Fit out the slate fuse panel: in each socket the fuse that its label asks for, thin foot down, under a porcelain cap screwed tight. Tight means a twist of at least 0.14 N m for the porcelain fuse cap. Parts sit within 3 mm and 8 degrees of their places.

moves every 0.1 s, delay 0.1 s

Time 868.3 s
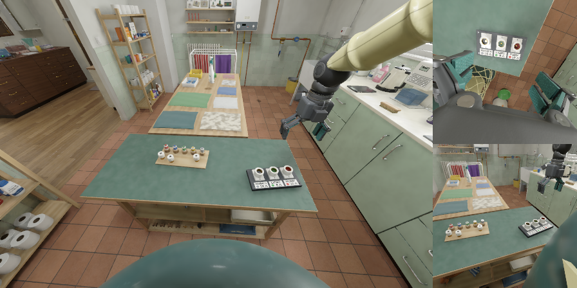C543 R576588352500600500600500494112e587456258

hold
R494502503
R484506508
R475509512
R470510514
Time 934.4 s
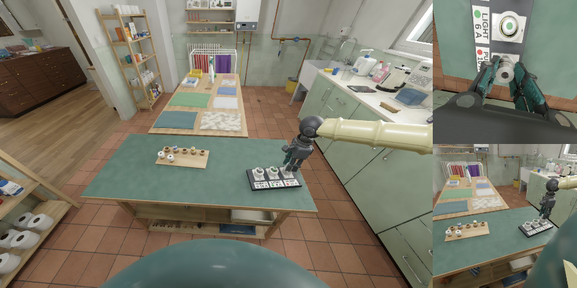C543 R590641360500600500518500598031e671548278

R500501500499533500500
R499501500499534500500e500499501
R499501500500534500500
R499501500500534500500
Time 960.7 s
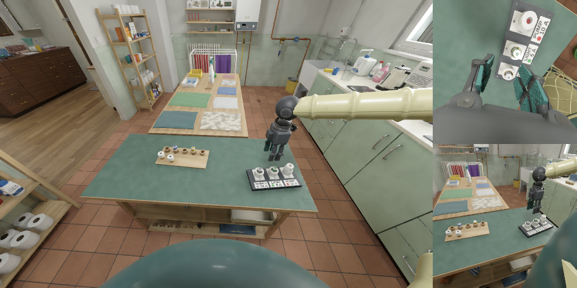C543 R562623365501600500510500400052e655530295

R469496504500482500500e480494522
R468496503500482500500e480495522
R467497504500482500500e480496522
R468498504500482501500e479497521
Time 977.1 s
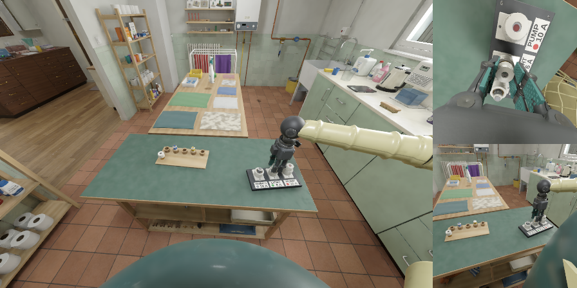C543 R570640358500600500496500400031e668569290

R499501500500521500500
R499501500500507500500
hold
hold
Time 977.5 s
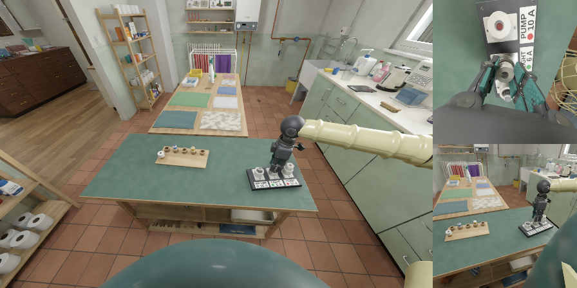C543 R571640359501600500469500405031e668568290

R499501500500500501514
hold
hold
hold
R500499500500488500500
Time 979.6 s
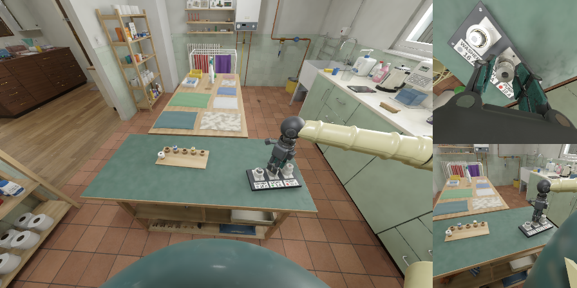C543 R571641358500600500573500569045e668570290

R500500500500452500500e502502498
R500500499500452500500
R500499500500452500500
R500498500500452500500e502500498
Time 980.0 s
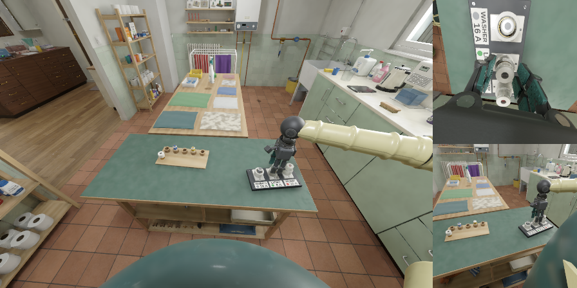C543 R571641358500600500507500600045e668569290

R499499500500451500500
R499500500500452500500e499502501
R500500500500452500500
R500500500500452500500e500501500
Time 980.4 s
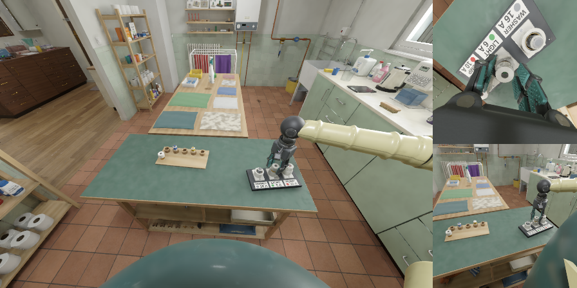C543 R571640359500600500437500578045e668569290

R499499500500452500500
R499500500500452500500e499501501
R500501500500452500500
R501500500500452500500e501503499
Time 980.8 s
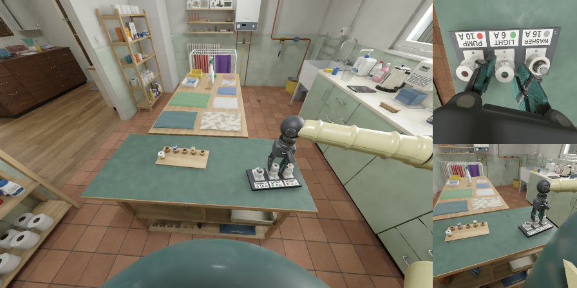C543 R571640359500600500401500514045e668569290

R500499499500452500500
R499500499500463500500
R499500500500483500500
R500500500500496500500
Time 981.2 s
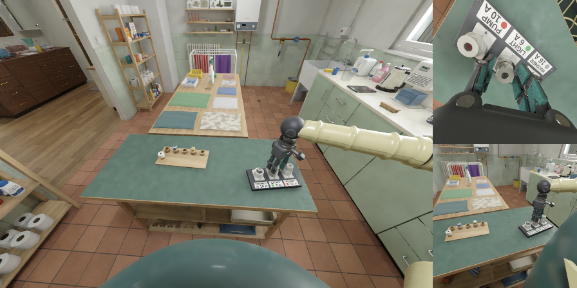C543 R571641359500600500414500450045e668570290

hold
hold
R499499500500500500482
hold
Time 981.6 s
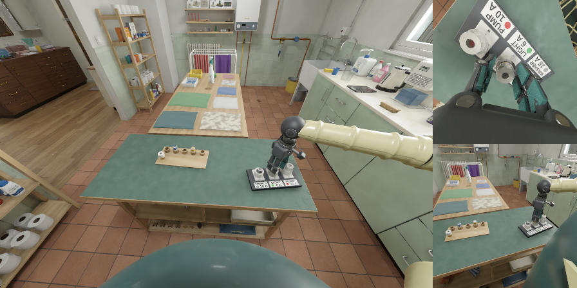C543 R571641359500600500415500447045e668570289

R499500500
hold
hold
hold
R500500500500500500494
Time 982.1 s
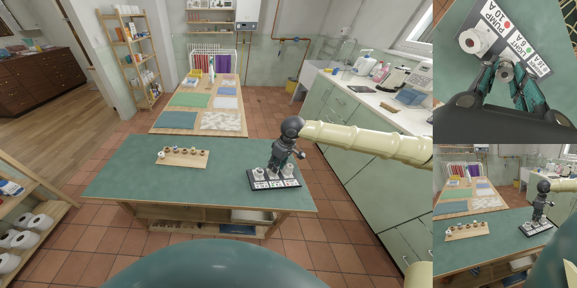C543 R571640359500600500416500446032e668569290

hold
hold
R500500500500517500500e501502499
R499500500500533500500
R499500500500537500500
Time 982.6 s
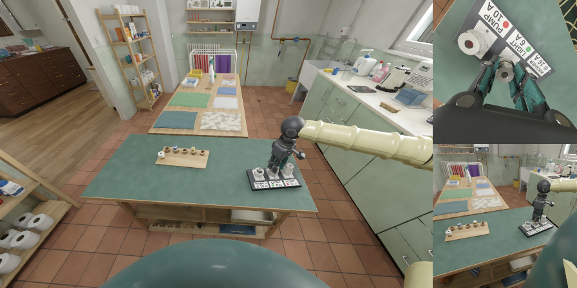C543 R571640359500600500410500456031e669570289

R499500500500537500500e499501501
R499500500500538500500
R499500500500538500500e499501501
R499500500500538500500
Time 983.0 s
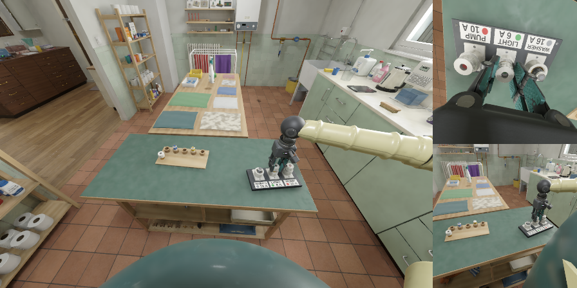C543 R571640359500600500401500512031e668569289

R499500500500538500500e499501501
R499500500500537500500
R499500500500537500500
R499499500500538500500e499501501
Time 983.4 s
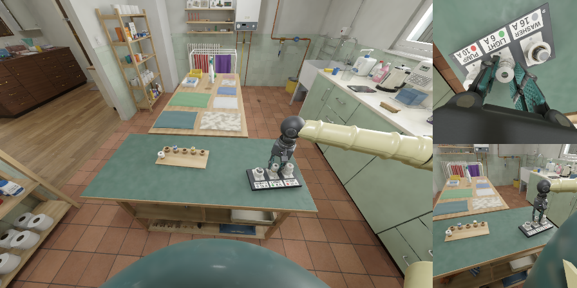C543 R571640358500600500423500564031e668569289

R499499500500538500500
R499500500500538500500
R499500500500538500500e500500500
R500500499500538500500
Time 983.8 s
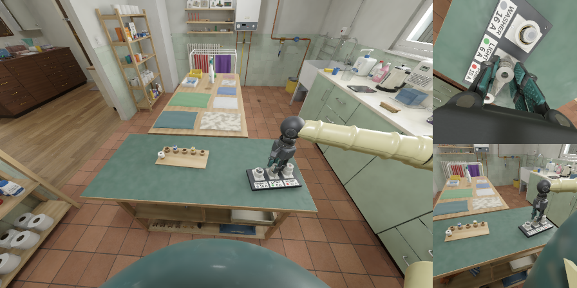C543 R571641358500600500472500596031e668569290

R500500499500538500500e501503499
R500500499500538500500
R499501500500538500500
R499501500500538500500e499501501
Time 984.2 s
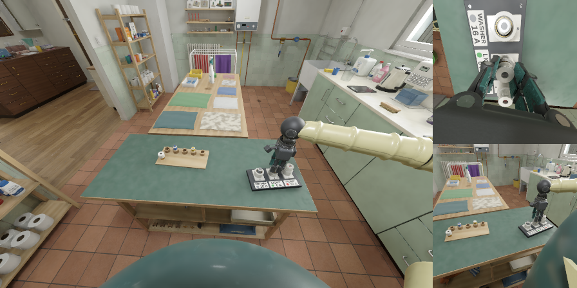C543 R571641358500600500529500596031e669570289

R500501499500537500500
R500501499500538500500
R500501499500538500500e501501499
R499501499500538500500
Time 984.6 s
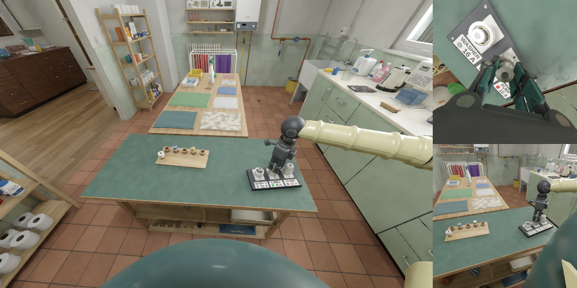C543 R571641358500600500577500564031e669569289

R499501499500538500500e499501501
R499501499500538500500
R499501499500538500500e499502501
R499501499500537500500
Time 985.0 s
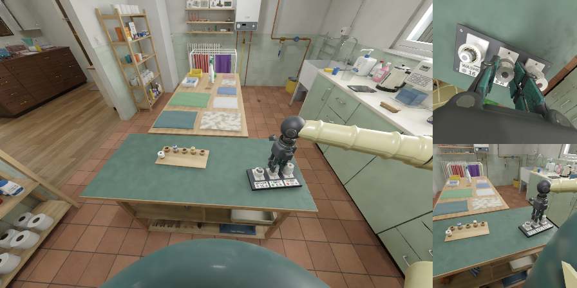C543 R571640358500600500600500510031e668569289

R499501500500538500500
R499501499500538500500e499501501
R499501499500537500500
R500501499500538501500e500502499
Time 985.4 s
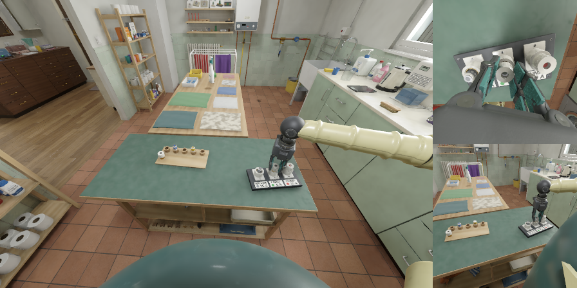C543 R571640358500600500589500454031e668569290

R500501499500538501500
R499501499500538500500e501503500
R499502499500538500500
R499501499500538500500
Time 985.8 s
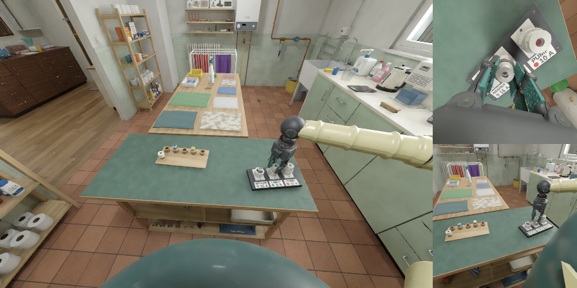C543 R571641358500600500548500412031e668570290

R499501499500538500500
R499501499500538501500e500502499
R499502499500535500500
R499502499500521500500
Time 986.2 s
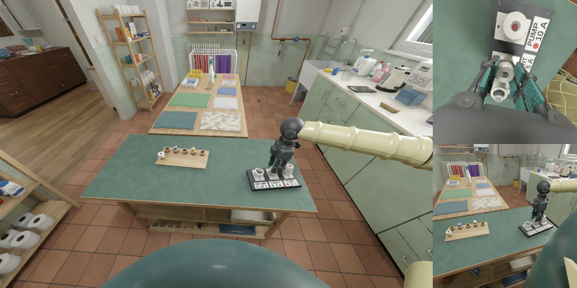C543 R571641358500600500492500400031e668569290

R499502499500507500500
hold
hold
R499502499500500500515
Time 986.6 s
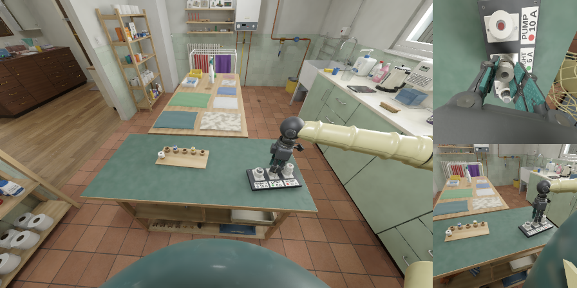C543 R571641358500600500473500404031e668569290

R499502499500500500513
hold
R500499500
R500499500500496500500
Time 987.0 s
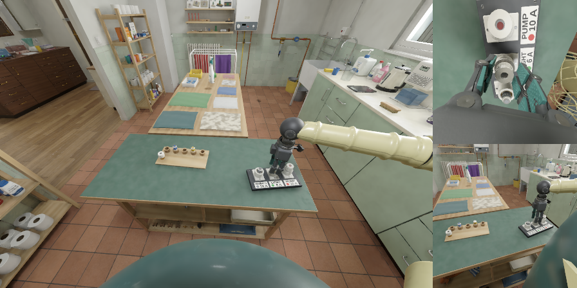C543 R571642358500600500472500404044e668569290

R499499500500479500500e500503500
R499500500500461500500
R500500500500454500500
R500499500500452500500e501501499
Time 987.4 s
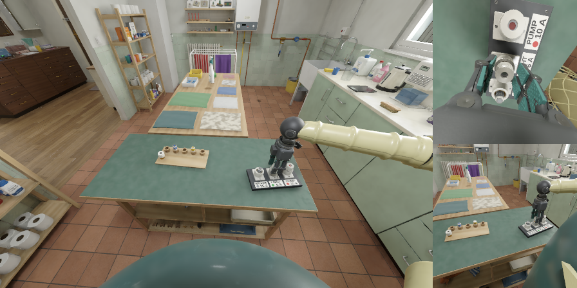C543 R571641358500600500503500400044e668569290

R499499500500452500500
R499500500500452500500e499501501
R500500500500452500500
R500500500500452500500e501501499
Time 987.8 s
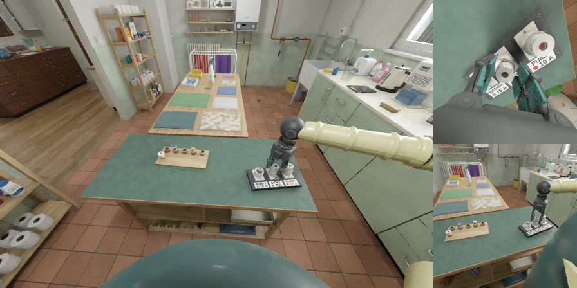C543 R571642358500600500570500428044e668569290

R500499500500452500500
R500500499500452500500e499500500
R499500499500452500500
R499499500500452500500e499501501
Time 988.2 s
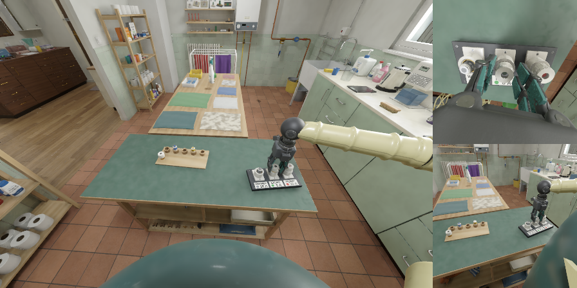C543 R571641358500600500600500495044e669569289

R499499501500452499500
R499501500500452499500e501503501
R500500500500452500500
R500500500500452500500
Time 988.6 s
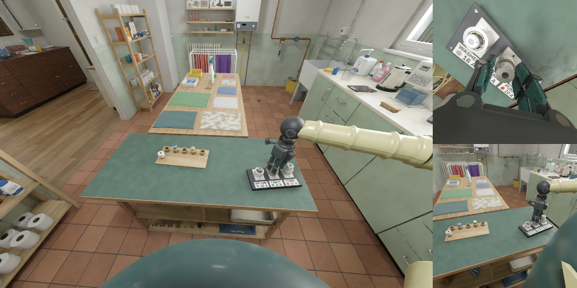C543 R571642358500600500577500563044e668570290

R499499500500453500500e501501499
R499498500500452500500
R499499500500452500500e500501500
R499499500500452500500
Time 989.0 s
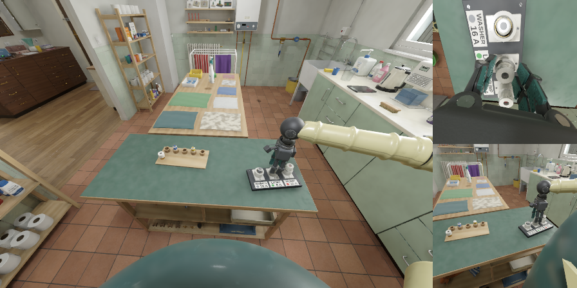C543 R571641358500600500515500599044e668569289

R499500500500452500500e499501501
R500499500500452500500
R500500500500452500500e501501499
R499500500500452500500
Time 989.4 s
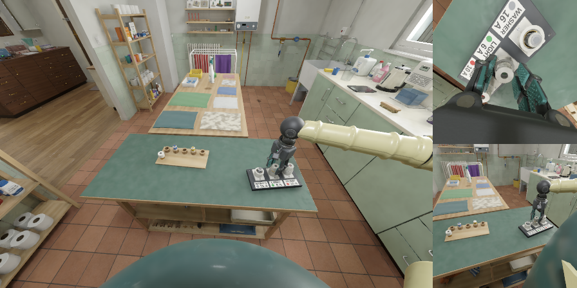C543 R571641358500600500444500583044e668569290

R499500500500452500500e499501501
R499499500500452500500
R500499499500452500500e502501498
R500499500500452500500
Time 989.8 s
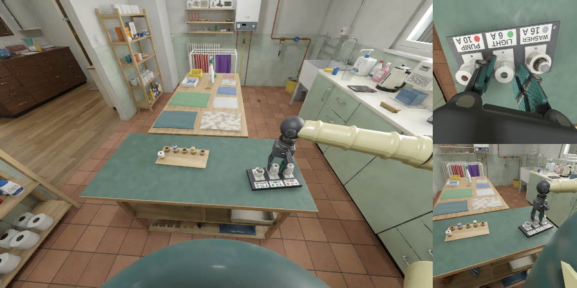C543 R571641358500600500403500523044e668569290

R499500500500452500500e499501501
R499500500500456500500
R500500499500473500500
R500499499500491500500
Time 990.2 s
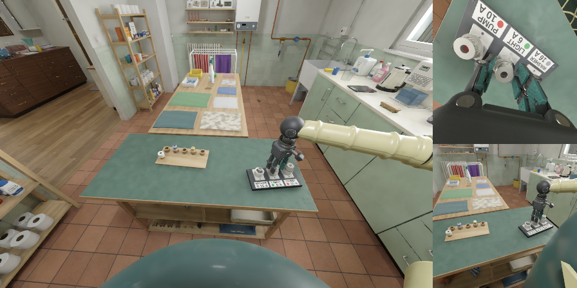C543 R571641358500600500411500454044e668569290

hold
R499500501500500500500
hold
R499499500500500500483
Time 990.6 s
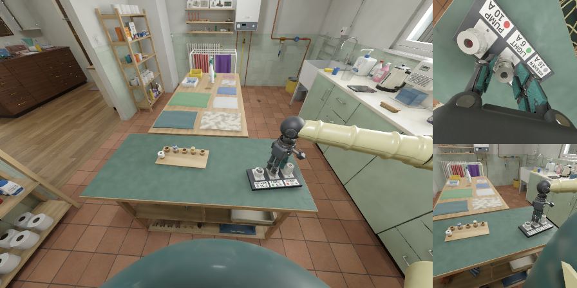C543 R571641358500600500416500446044e668569290

hold
hold
R499500499
hold
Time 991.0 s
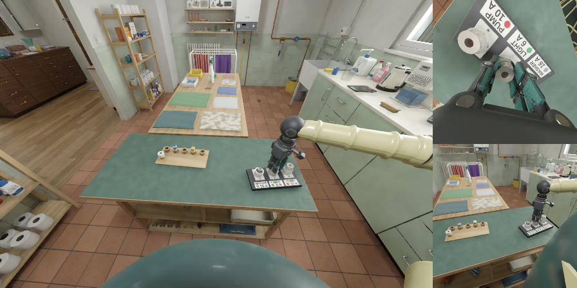C543 R571641359500600500416500446031e668569290

R499500499500500500495
hold
hold
R499500500500516500500e502503499
R499500500500533500500
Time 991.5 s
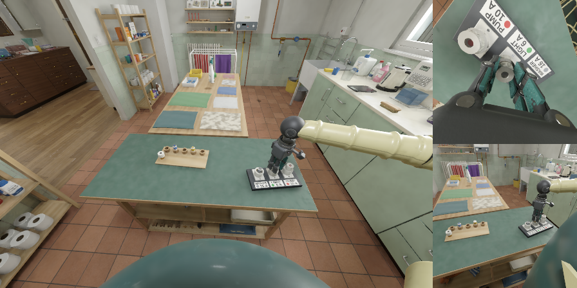C543 R571641358500600500416500446031e668569290

R499500500500538500500
R499500500500538500500e501503499
R499501500500537500500
R499501500500538500500
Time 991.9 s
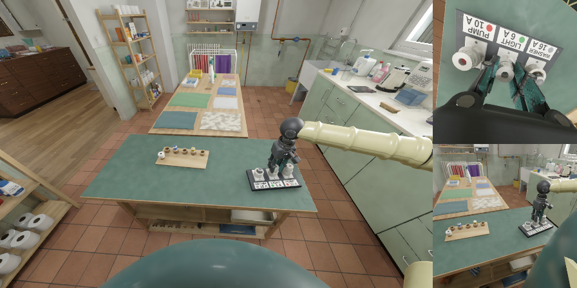C543 R571642359500600500400500497031e668570290

R499501500500538500500
R499500500500538500500e500502500
R499500500500538500500
R499501500500538500500
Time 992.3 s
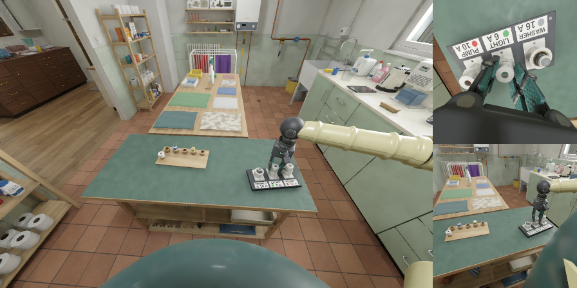C543 R571641359500600500415500553031e668570290

R500501500500537500500e501501499
R500501500500537500500
R500501500500538500500e501501499
R499501500500538500500
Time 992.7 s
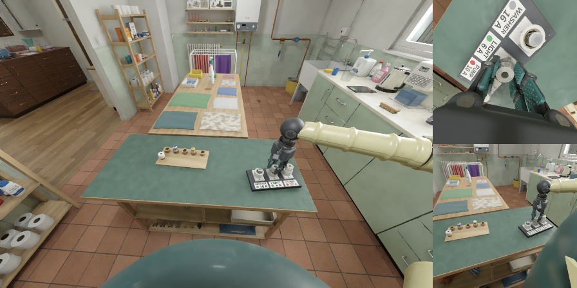C543 R571642358500600500458500591031e669570290

R500501500500538500500e501502499
R500501500500538500500
R500501501500537500500
R499501501500538500500e499501501
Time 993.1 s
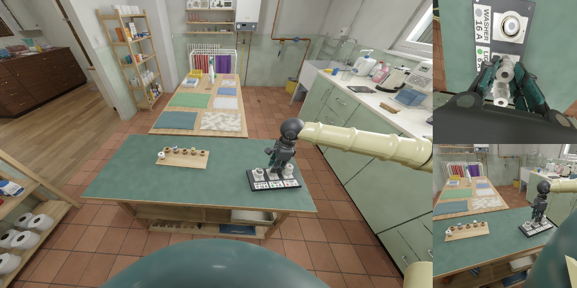C543 R571642358500600500516500599031e669571290

R499501501500538500500
R499501501500538500500
R499501501500538500500e501503500
R499502500500538500500
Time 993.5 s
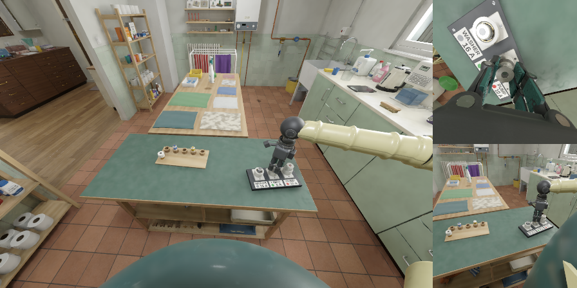C543 R571641358500600500567500574031e668569290

R499502500500538500500
R499502500500537500500
R499502500500538500500e500502500
R499502501500538500500
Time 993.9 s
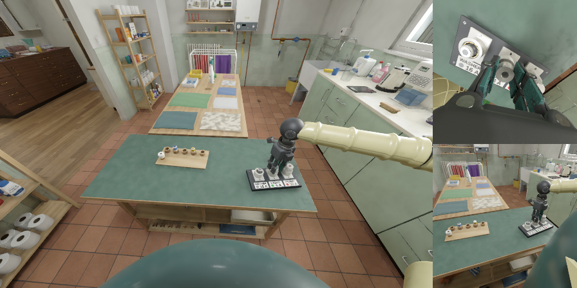C543 R571642358500600500597500524031e668570290

R500502500500538500500e500502500
R500502500500538500500
R500502501500538500500e499502501
R500502501500538500500
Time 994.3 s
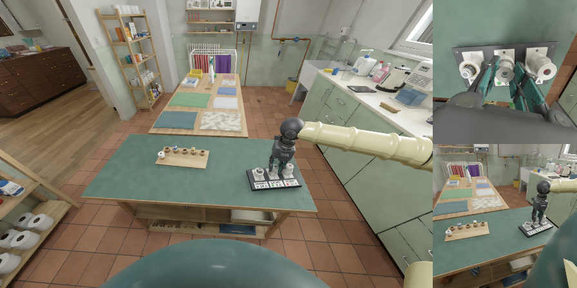C543 R571642358500600500594500467031e669570290

R500502501500538500500
R500502501500537500500e499501501
R500502501500538500500
R500502501500538500500e499502501
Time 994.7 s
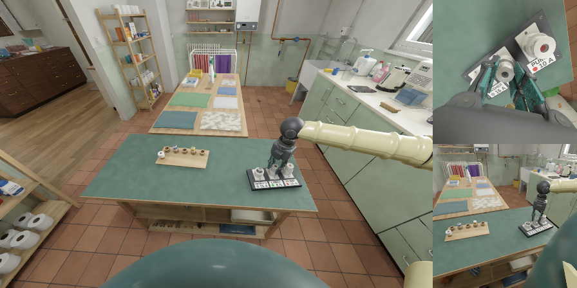C543 R571642358500600500561500420031e668569290

R500502501500538500500
R500502501500538500500e499502501
R500502500500538500500
R500502500500535500500
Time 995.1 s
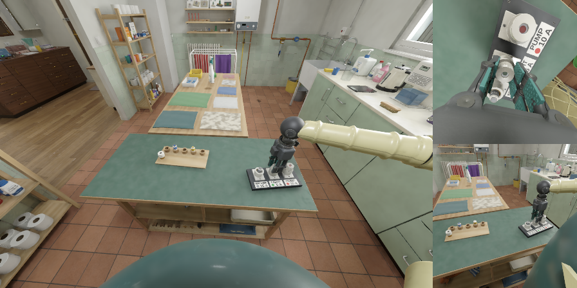C543 R571641359500600500507500400031e668569290

R500502500500521500500e499502501
R500502500500507500500
hold
hold
